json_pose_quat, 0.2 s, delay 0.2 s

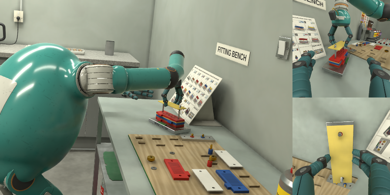R 658 -144 126, 0 0 -100, 99 -17 0, 51, tips 0 -34 146, 12 34 147, -12 34 147. L 621 19 129, 18 -98 -9, -98 -18 0, 126, tips 0 75 145, 12 -74 147, -12 -74 147. Base. Camera -782 -1230 583, 73 64 -24, 67 -73 11
{"right": {"position": [0.658, -0.144, 0.126], "rotation": [0.001, 0.764, 0.645, 0.000], "gripper": 0.051, "thumb": [0.000, -0.034, 0.146], "index": [0.012, 0.034, 0.147], "middle": [-0.012, 0.034, 0.147]}, "left": {"position": [0.621, 0.019, 0.129], "rotation": [0.433, 0.564, -0.474, 0.519], "gripper": 0.126, "thumb": [0.000, 0.075, 0.145], "index": [0.012, -0.074, 0.147], "middle": [-0.012, -0.074, 0.147]}, "base": [0.000, 0.000, 0.000]}

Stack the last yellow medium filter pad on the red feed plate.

{"right": {"position": [0.657, -0.143, 0.123], "gripper": 0.037, "thumb": [0.000, -0.025, 0.144], "index": [0.012, 0.027, 0.146], "middle": [-0.012, 0.027, 0.146]}}
